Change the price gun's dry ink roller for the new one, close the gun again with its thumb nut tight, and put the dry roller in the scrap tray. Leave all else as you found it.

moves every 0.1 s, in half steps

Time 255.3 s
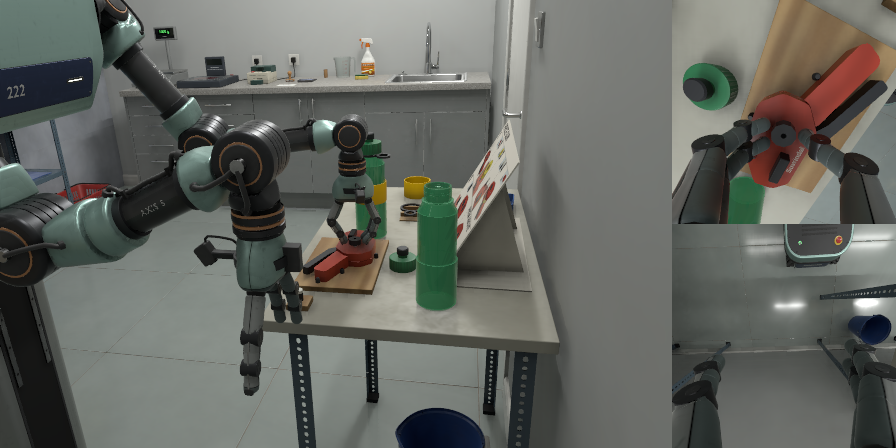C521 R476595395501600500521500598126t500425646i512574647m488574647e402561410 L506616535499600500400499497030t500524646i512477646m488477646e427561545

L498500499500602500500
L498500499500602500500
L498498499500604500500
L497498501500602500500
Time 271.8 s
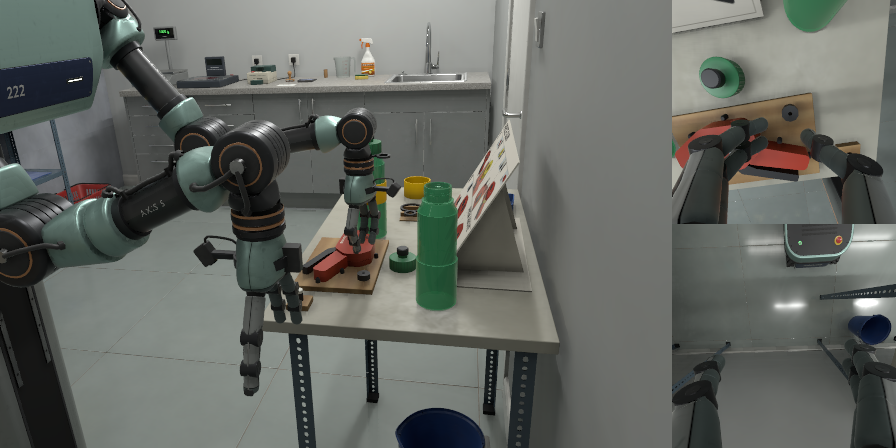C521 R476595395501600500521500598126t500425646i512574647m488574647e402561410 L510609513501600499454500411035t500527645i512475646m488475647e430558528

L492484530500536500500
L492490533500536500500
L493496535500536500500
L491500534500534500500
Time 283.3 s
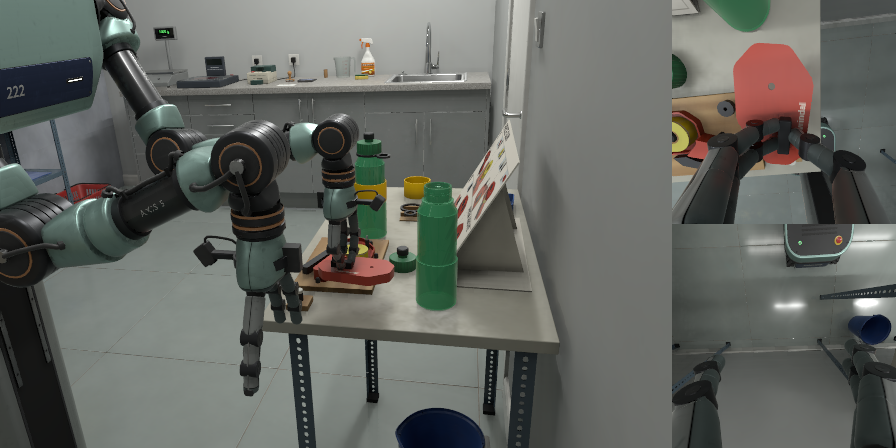C521 R476595395501600500521500598126t500425646i512574647m488574647e402561410 L500607487501600499464500407008t500513645i512488647m488488646e422559509

L497502501
L499502502
L499502502
L499502502
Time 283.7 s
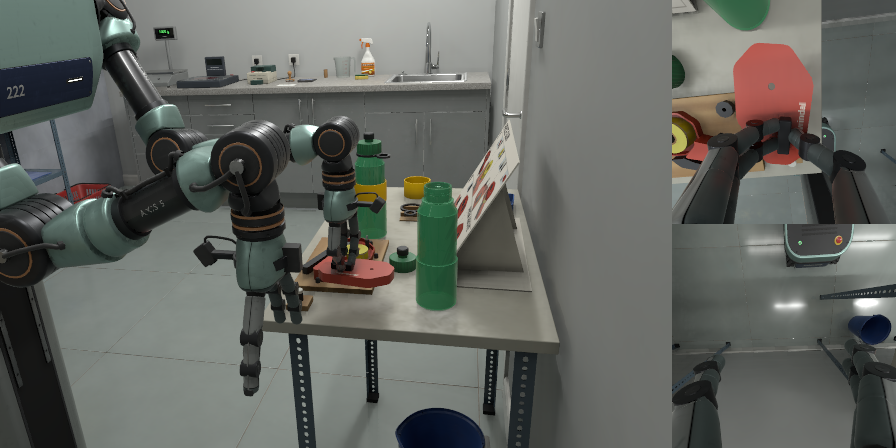C521 R476595395501600500521500598126t500425646i512574647m488574647e402561410 L500608487501600499464500407008t500513645i512488647m488488646e422559510

L497502501
L497504501
L497504501
L497502501
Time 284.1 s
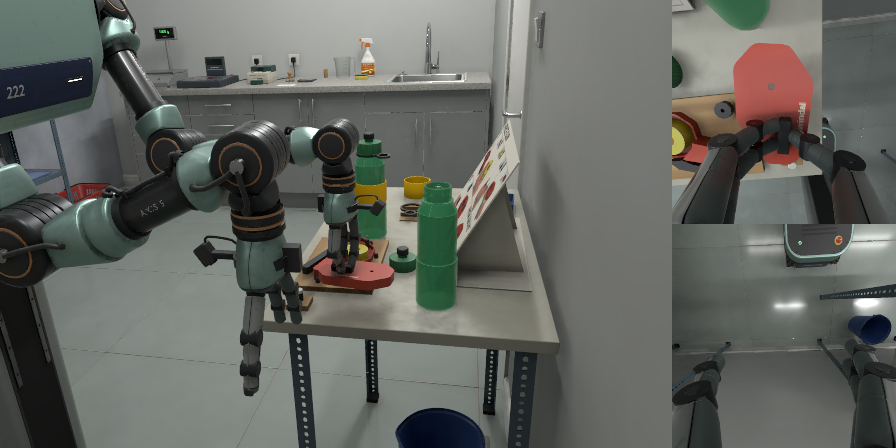C521 R476595395501600500521500598126t500425646i512574647m488574647e402561410 L500609487501600499464500407008t500513645i512488647m488488646e422559510

L497502501
L497504501
L497504501
L497502501
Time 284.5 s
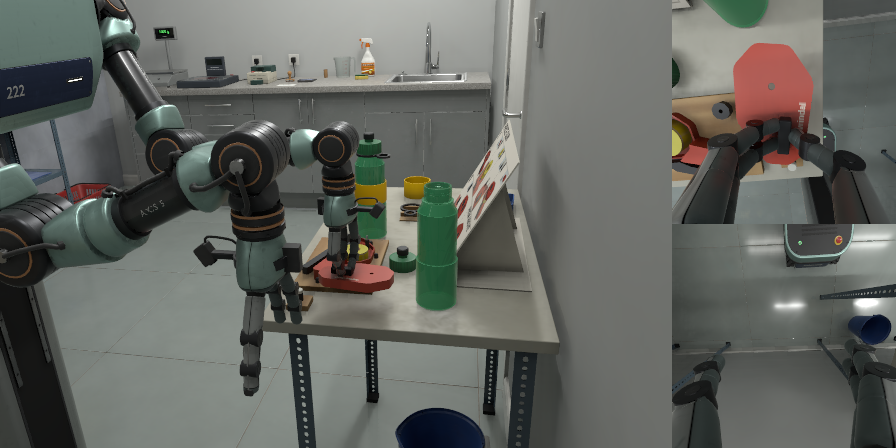C521 R476595395501600500521500598126t500425646i512574647m488574647e402561410 L500611487501600499463500407008t500513645i512488647m488488646e422559510

hold
L499498502
hold
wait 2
L497498505500498500500 B500500498
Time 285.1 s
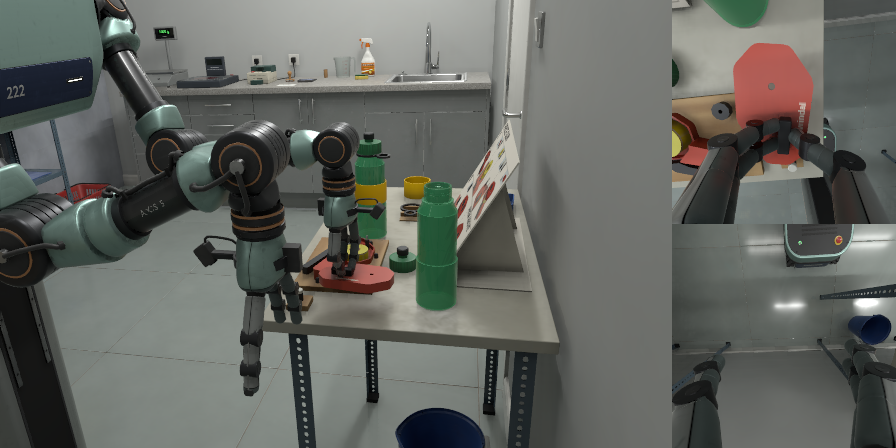C521 R476595395501600500521500598126t500425646i512574647m488574647e402561410 L500611487501600499464500407008t500513645i512488647m488488646e422559510

L497498512 B500500495
L495498520500496500500 B500500491
L495498527500494500500 B500500487
L495498532500494500500 B500500484
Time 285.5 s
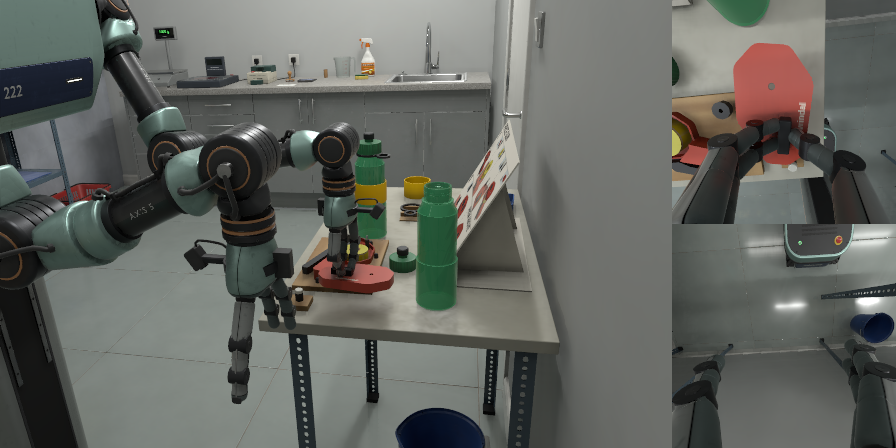C521 R473595391501600500524500597126t500425646i512574647m488574647e400561409 L500611487501600499464500407008t500513645i512488647m488488646e422561511

L496496535500494500500 B500500483
L495498541500492500500 B500500481
L495498541500492500500 B500500479
L494498543500492500500 B500500479
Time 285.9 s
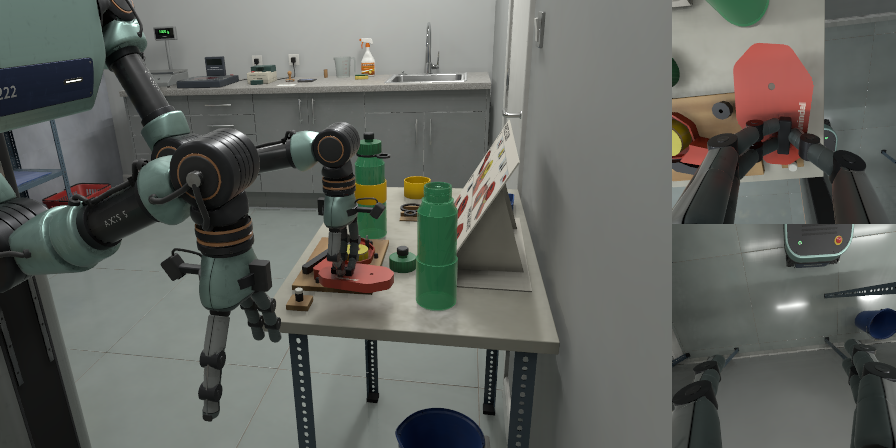C521 R467595384501600500530500595126t500425646i512574647m488574647e396561407 L500611487501600499464500407008t500513645i512488647m488488646e423563513

L494498543500492500500 B500500479
L496498542500492500500 B500500480
L497498537500492500500 B500500481
L495498532500494500500 B500500483
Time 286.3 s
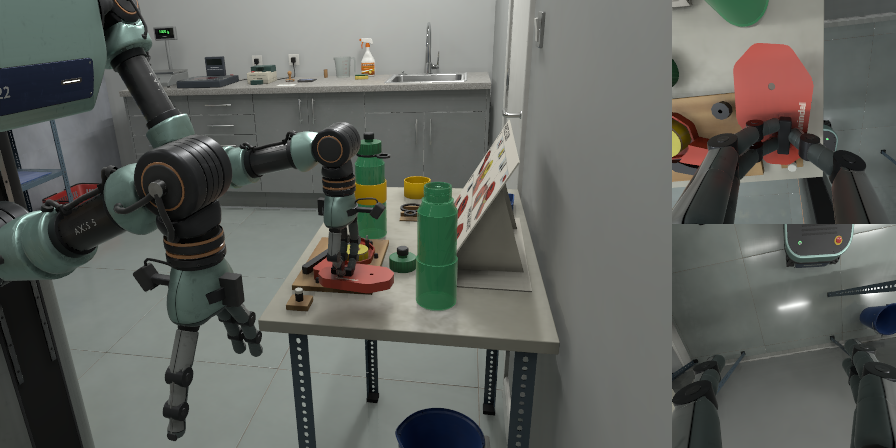C521 R461595377501600500536500593126t500425646i512574647m488574647e391561404 L500611487501600499464500407008t500513645i512488647m488488646e425565515

L495498527500494500500 B500500486
L497498521 B500500490
L498498515 B500500493
L499498506500498500500
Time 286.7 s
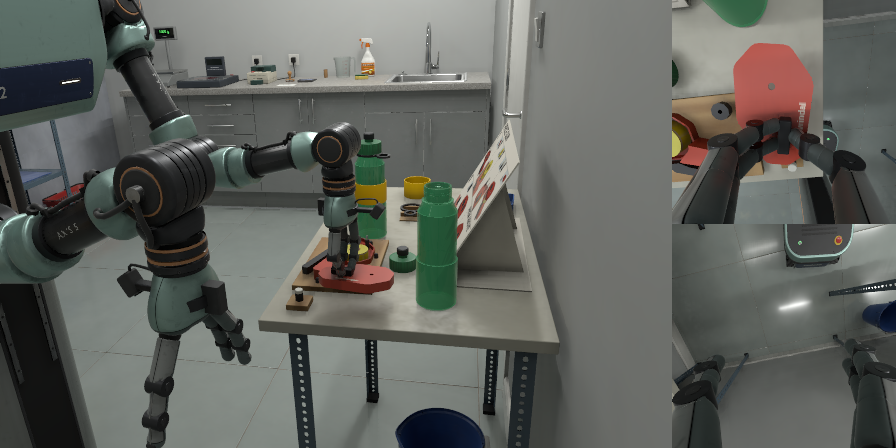C521 R458595374501600500538500592126t500425646i512574647m488574647e389561403 L500611487501600499463499407008t500513645i512488647m488488646e425566517

hold
hold
L499504495500498500500
L499510486500496500500
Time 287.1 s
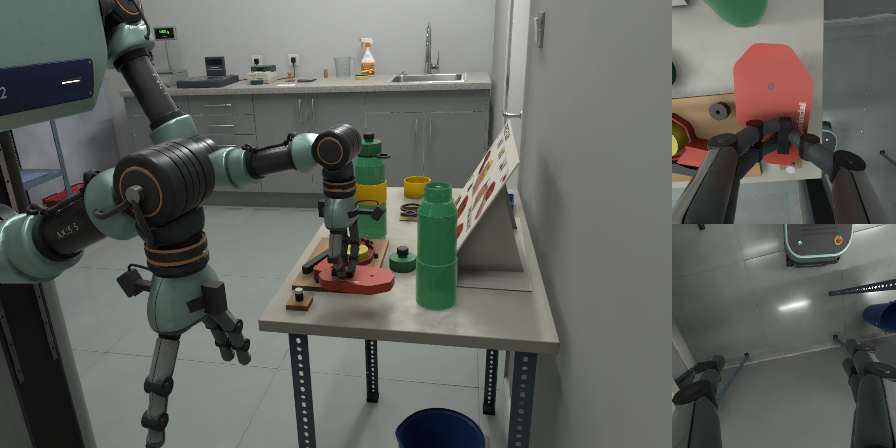C521 R458595374501600499538500592126t500425646i512574647m488574647e389561403 L500612486500600499465499406008t500513645i512488647m488488646e426566516

L499516478500494500500
L499520478500492500500
L498526483500492500500
L498528487498492499500
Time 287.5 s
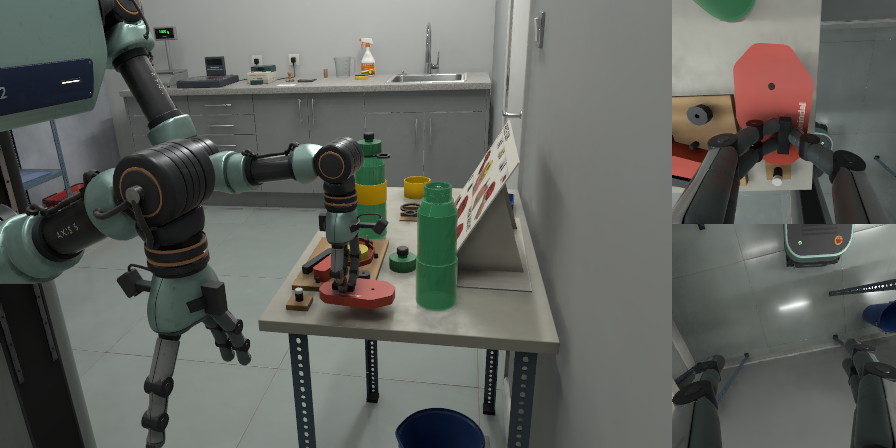C521 R458595374501600500538500592126t500425646i512574647m488574647e389561403 L500617482500600499470499405008t500513645i512488647m488488646e426565513

L499526495498494499500
L498520499500496500500
L499510502
hold
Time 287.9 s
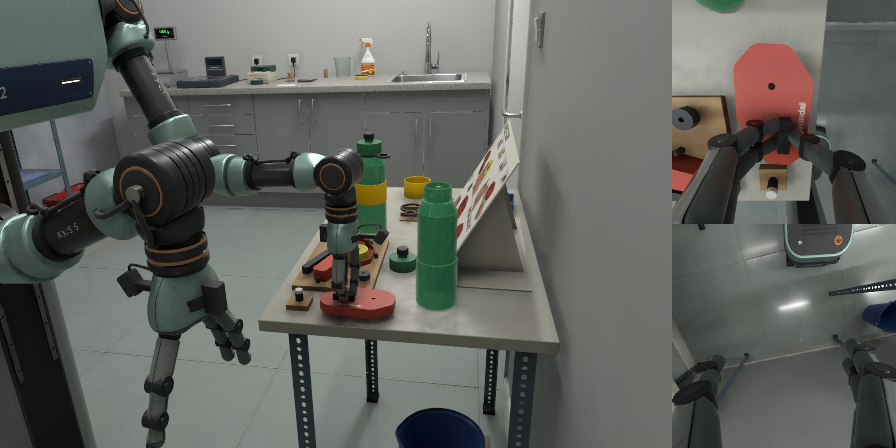C521 R458595374501600499538500592126t500425646i512574647m488574647e389561403 L500621481500600499473499404008t500513645i512488647m488488646e426565512

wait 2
L497500501
L497502501
L497502501
L497502501
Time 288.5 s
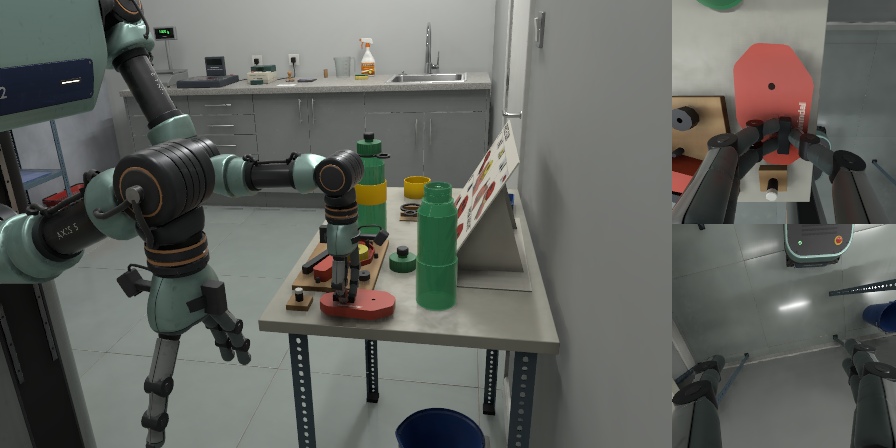C521 R458595374501600500538500592126t500425646i512574647m488574647e389561403 L500622481500600499473499404008t500513645i512488647m488488646e426565513

L499502502
L499502502
L499502502
L497504501
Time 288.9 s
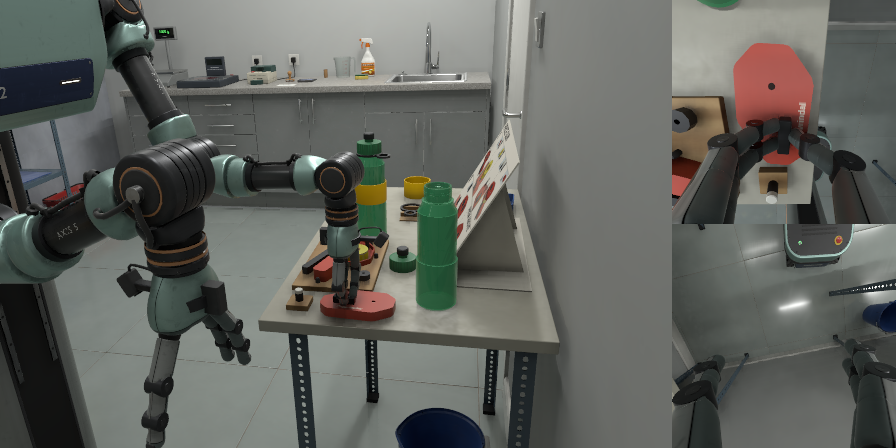C521 R458595374501600500538500592126t500425646i512574647m488574647e389561403 L500623482500600499473499404008t500513645i512488647m488488646e426565513

L497504501
L498502499
L498502499
L499502502
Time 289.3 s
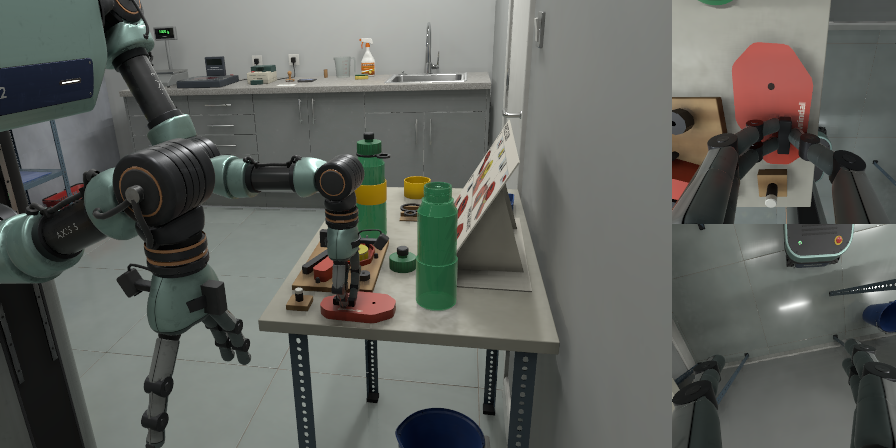C521 R458595374501600499538500592126t500425646i512574647m488574647e389561403 L500624481500600499473499404008t500513645i512488647m488488646e426565513

L497498501
hold
hold
L499498502
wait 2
Lt500481491i500517492m500516493
Lt500493497i500507497m500506497
Lt500501500i500499500m500499500
Lt500502500i500498500m500498500
